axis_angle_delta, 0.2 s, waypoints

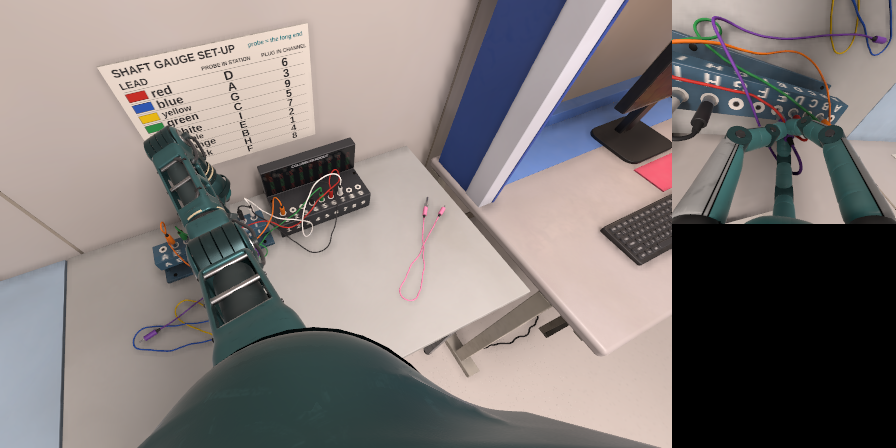R 601 217 1000, -1 35 -94, -6 94 34, 3, tips 0 -4 149, 8 5 151, -15 9 153. Base. Camera 98 -15 1646, 55 -11 -83, -20 -98 0

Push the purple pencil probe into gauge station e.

position: -0.2 0.0 -1.6; rotation: -0.42 0.91 0.02 0.7; gripper: 3.5; thumb: 0.0 2.4 -1.8; index: -3.4 -2.0 -3.2; middle: 3.9 -2.3 -3.4
base: 0.0 0.0 0.0
